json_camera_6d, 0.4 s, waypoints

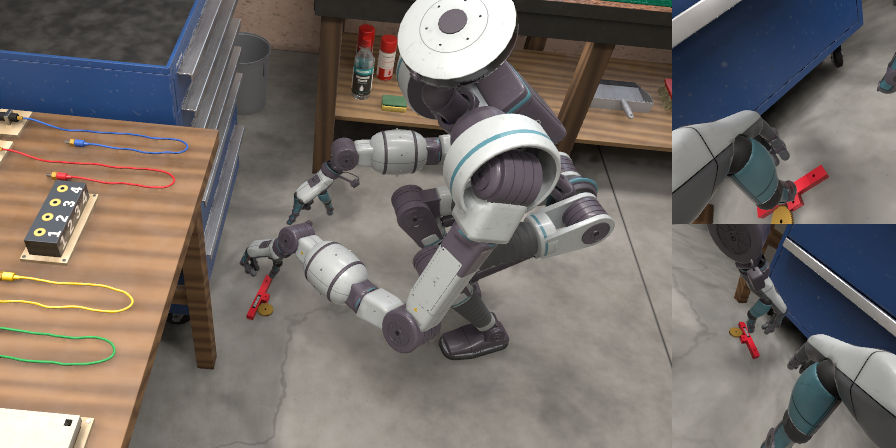R -87 -26 2185, -7 69 72, -93 22 -29, 84, tips 21 -13 151, 22 127 154, 8 54 93. L -230 149 2102, -7 69 72, 94 28 -18, 36, tips 21 -30 153, 30 -86 155, 6 -86 155. Base. Camera 1734, 7 -69 -72
{"right": {"position": [-0.087, -0.026, 2.185], "rotation": [0.360, 0.691, -0.627, -0.931, 0.218, -0.293], "gripper": 0.084, "thumb": [0.021, -0.013, 0.151], "index": [0.022, 0.127, 0.154], "middle": [0.008, 0.054, 0.093]}, "left": {"position": [-0.230, 0.149, 2.102], "rotation": [0.322, -0.666, 0.673, 0.944, 0.277, -0.178], "gripper": 0.036, "thumb": [0.021, -0.030, 0.153], "index": [0.030, -0.086, 0.155], "middle": [0.006, -0.086, 0.155]}, "base": [0.000, 0.000, 0.000]}

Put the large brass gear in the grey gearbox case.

{"right": {"position": [-0.088, -0.026, 2.185], "rotation": [0.360, 0.691, -0.627, -0.931, 0.218, -0.293], "gripper": 0.084, "thumb": [0.022, -0.013, 0.152], "index": [0.022, 0.129, 0.153], "middle": [0.008, 0.054, 0.094]}, "left": {"position": [-0.231, 0.197, 2.160], "rotation": [0.305, -0.670, 0.676, 0.950, 0.265, -0.166], "gripper": 0.042, "thumb": [0.021, -0.027, 0.153], "index": [0.030, -0.090, 0.155], "middle": [0.006, -0.090, 0.155]}, "base": [0.000, 0.000, 0.000]}
